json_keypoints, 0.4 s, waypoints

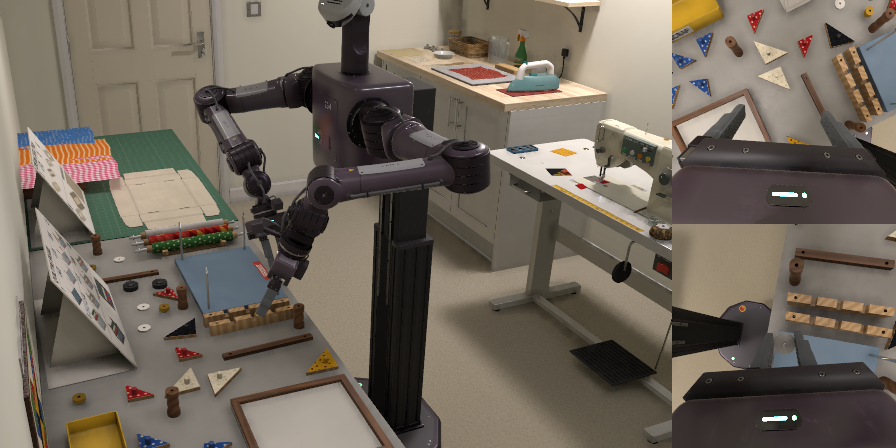R 284 53 120, -12 43 -89, 96 27 0, 29. L 414 379 214, 37 -21 -91, -50 -87 0, 110. Base. Camera 818 1696 997, -36 -84 -41, -92 39 1
{"right": {"points": [298.4, 1.3, 227.4, 260.4, 46.7, 120.1, 308.0, 59.9, 120.2]}, "left": {"points": [370.2, 404.1, 322.8, 381.6, 322.8, 213.8, 446.4, 435.5, 214.0]}, "base": [0.0, 0.0, 0.000]}

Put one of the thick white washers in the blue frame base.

{"right": {"points": [298.5, 0.8, 161.5, 274.9, 50.3, 54.3, 294.2, 55.6, 54.4]}, "left": {"points": [370.2, 404.2, 322.7, 381.7, 322.7, 213.7, 446.4, 435.5, 213.9]}, "base": [-0.1, 0.3, 0.000]}
